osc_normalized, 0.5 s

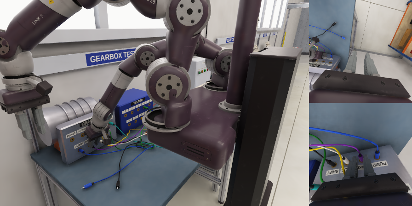R 503 151 930, 49 -1 -87, 3 100 1, 20. L 330 423 1176, -1 0 -100, -1 100 0, 25. Base. Camera -204 577 1431, 58 -73 -36, -78 -62 0

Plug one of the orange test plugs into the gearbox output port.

[-0.193, -0.229, 0.543, -0.006, 0.003, -0.133, 0.56, -0.007, -0.001, 0.002, 0.000, 0.000, 0.000, 0.47, 0.000, 0.000, 0.000]
